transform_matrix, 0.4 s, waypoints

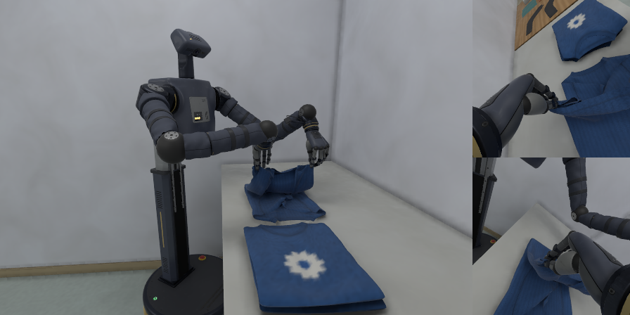R 420 -20 180, -14 22 -97, -52 81 26, 0, tips 15 39 125, 21 50 126, 6 51 126, -13 47 122, -28 49 109. L 607 113 180, -8 7 -99, -72 69 11, 0, tips 15 -43 125, 22 -54 127, 2 -49 125, -12 -46 122, -28 -49 109. Base. Camera 852 -898 447, -50 83 -23, 86 51 -2
right matrix: -0.843 -0.519 -0.142 0.420 -0.538 0.814 0.219 -0.020 0.002 0.261 -0.965 0.180; gripper: 0.000; thumb: 0.015 0.039 0.125; index: 0.021 0.050 0.126; middle: 0.006 0.051 0.126; ring: -0.013 0.047 0.122; little: -0.028 0.049 0.109
left matrix: -0.690 -0.719 -0.084 0.607 -0.724 0.686 0.071 0.113 0.007 0.109 -0.994 0.180; gripper: 0.000; thumb: 0.015 -0.043 0.125; index: 0.022 -0.054 0.127; middle: 0.002 -0.049 0.125; ring: -0.012 -0.046 0.122; little: -0.028 -0.049 0.109
base: 0.000 0.000 0.000

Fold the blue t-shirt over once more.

right matrix: -0.847 -0.517 -0.125 0.441 -0.532 0.822 0.201 -0.051 -0.001 0.237 -0.972 0.126; thumb: 0.021 0.080 0.103; index: 0.019 0.029 0.115; middle: 0.005 0.038 0.119
left matrix: -0.691 -0.714 -0.116 0.629 -0.723 0.681 0.112 0.082 -0.001 0.161 -0.987 0.126; thumb: 0.020 -0.083 0.103; index: 0.019 -0.030 0.115; middle: 0.005 -0.038 0.119; ring: -0.012 -0.047 0.122
base: 0.000 0.000 -0.001
